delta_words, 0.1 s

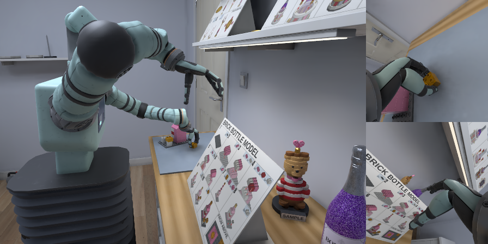R 55 121 642, 21 95 -23, 97 -23 -7, 81, tips 13 -10 103, 18 89 104, 3 89 105. L 49 473 1146, 0 100 0, -63 0 -78, 28, tips 13 -18 105, 18 -58 105, 4 -58 105. Base. Camera 504, 0 29 96, 100 2 0

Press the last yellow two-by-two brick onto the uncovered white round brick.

R tipaway 0t500500500 L up 12 near 1 close 15t501487497i500507499m500504499 B500500500
